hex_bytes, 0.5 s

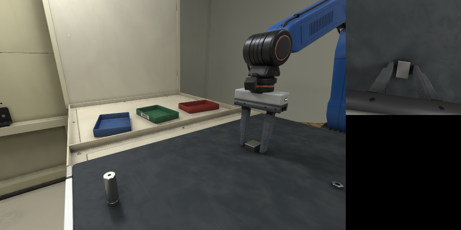R 244 244 457, 0 100 0, -61 1 79, 51. Camera 970, 0 30 95, 100 2 0

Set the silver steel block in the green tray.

8008048018037F5800AD4
